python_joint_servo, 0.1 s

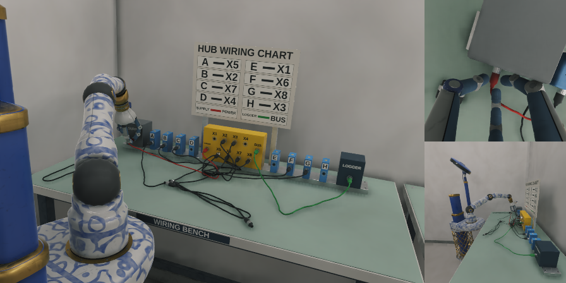R joints -50 60 -20 41 6 65 128, 603 444 68, 33 4 -94, 6 -100 -2, 21, tips 0 -20 146, 15 10 146, -14 10 146. Torso joints 472. Base. Camera -443 -629 545, 81 51 -31, 55 -84 6
arm.servo_j([-0.876, 1.047, -0.344, 0.715, 0.107, 1.126, 2.227])
arm.gripper.move(0.021)
arm.move_thumb(0.000, -0.020, 0.146)
arm.move_index(0.015, 0.010, 0.146)
arm.move_middle(-0.014, 0.010, 0.146)
torso.move(0.472)
base.move(0.000, 0.000, 0.000)

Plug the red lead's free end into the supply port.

arm.servo_j([-0.892, 1.002, -0.348, 0.752, 0.102, 1.135, 2.229])
arm.gripper.move(0.031)
arm.move_thumb(0.000, -0.023, 0.147)
arm.move_index(0.019, 0.012, 0.147)
arm.move_middle(-0.023, 0.012, 0.147)
